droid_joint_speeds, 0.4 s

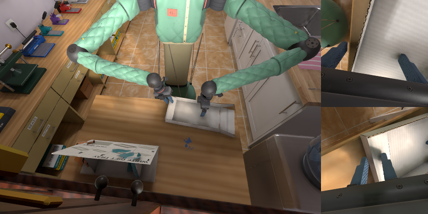R joints 69 45 -93 123 -111 57 -94, 593 -26 44, 6 44 -90, 11 89 44, 28. L joints 75 51 -99 120 74 -78 -19, 604 193 17, -5 0 -100, 100 0 -5, 109. Torso joints 723. Base. Camera 1145 20 868, -52 -10 -85, -11 99 -5

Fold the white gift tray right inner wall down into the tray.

[0.07, -0.11, -0.06, -0.04, -0.01, 0.24, 0.09, 0.80, 0.00, 0.00, 0.00, 0.00, 0.00, 0.00, 0.00, 0.00, 0.000, 0.000, 0.000, 0.000]
